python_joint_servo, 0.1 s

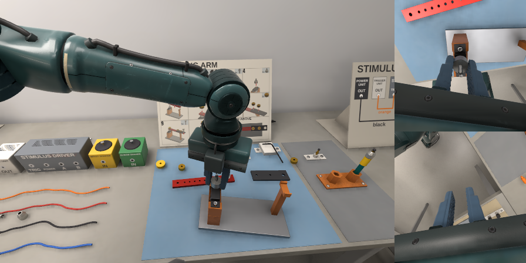R joints 55 135 -33 137 -52 91 -49, 179 -396 1079, -1 0 -100, 89 -45 -1, 20. L joints 113 1 -104 96 112 -75 63, 363 -76 972, 0 0 -100, -44 -90 0, 23. Torso joints 359. Base. Head -6 37. Camera 116 -9 1301, 79 -8 -61, -10 -100 0
right.servo_j([0.956, 2.361, -0.580, 2.390, -0.903, 1.592, -0.850])
right.gripper.move(0.020)
left.servo_j([1.968, 0.021, -1.819, 1.671, 1.955, -1.310, 1.096])
left.gripper.move(0.023)
torso.move(0.359)
base.move(0.000, 0.000, 0.000)
head.move(-0.100, 0.650)

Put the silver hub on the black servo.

left.servo_j([1.963, 0.019, -1.823, 1.672, 1.949, -1.304, 1.099])
left.gripper.move(0.001)
head.move(-0.101, 0.650)
